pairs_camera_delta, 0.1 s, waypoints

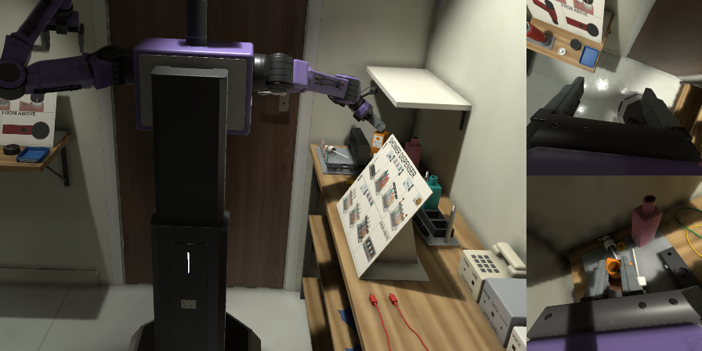R 473 -194 2164, 73 67 12, -22 40 -89, 22. L -651 -425 1770, -20 64 74, 97 2 24, 94. Base. Camera 828, 5 -91 -41

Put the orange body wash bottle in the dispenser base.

R: position x=-4 y=-20 z=+10 rotation rx=+0.4 ry=-0.3 rz=+0.4 grip=-22 | L: position x=-1 y=+0 z=+1 | base forward=+0 left=+0 turn_left=-0.1
